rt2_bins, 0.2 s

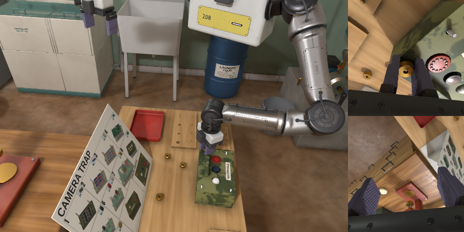R 410 -299 472, 0 0 -100, 0 100 0, 94. L 347 122 90, 0 0 -100, 50 87 0, 23. Base. Camera 1013 372 803, -67 -40 -63, -55 84 4

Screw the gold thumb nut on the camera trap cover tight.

0 128 128 128 128 128 128 0 128 128 128 128 128 38 210 128 128 128
